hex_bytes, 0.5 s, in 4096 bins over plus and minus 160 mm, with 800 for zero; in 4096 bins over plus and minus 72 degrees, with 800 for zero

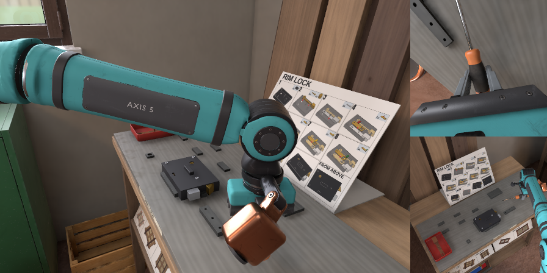R 97 405 434, 0 100 0, 100 0 6, 33. Camera 478, 0 41 91, 100 0 0

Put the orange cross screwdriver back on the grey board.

8449367F17FF7FD5DCFFC
